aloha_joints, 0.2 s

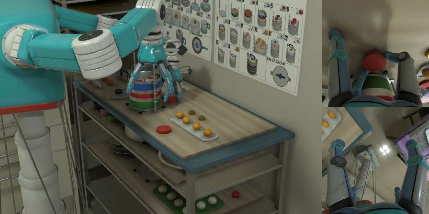R joints 68 83 -50 123 -77 97 33, 366 -333 289, 0 0 -100, -92 -40 0, 126, tips 0 -83 117, 83 0 117, 0 83 117, -83 0 117. L joints 69 24 -70 44 -93 77 -2, 569 166 32, -9 -14 -99, 85 -53 0, 49, tips 0 31 123, 90 0 114, 0 -31 123, -93 0 112. Torso joints 508. Base. Camera 63 -1543 750, 24 89 -39, 96 -27 -2
[1.199, 0.417, -1.217, 0.760, -1.627, 1.336, -0.039, 0.39, 0.000, 0.031, 0.123, 0.090, 0.000, 0.114, 0.000, -0.031, 0.123, -0.093, 0.000, 0.112, 1.188, 1.455, -0.874, 2.143, -1.348, 1.692, 0.580, 1.00, 0.000, -0.083, 0.117, 0.083, 0.000, 0.117, 0.000, 0.083, 0.117, -0.083, 0.000, 0.117, 0.508, 0.000, 0.000, 0.000]

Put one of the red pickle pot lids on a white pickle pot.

[1.218, 0.453, -1.211, 0.822, -1.618, 1.365, -0.004, 0.27, 0.000, 0.023, 0.120, 0.086, 0.000, 0.117, 0.000, -0.019, 0.119, -0.087, 0.000, 0.116, 1.188, 1.455, -0.874, 2.143, -1.348, 1.692, 0.580, 1.00, 0.000, -0.083, 0.117, 0.083, 0.000, 0.117, 0.000, 0.083, 0.117, -0.083, 0.000, 0.117, 0.508, 0.000, 0.000, 0.000]
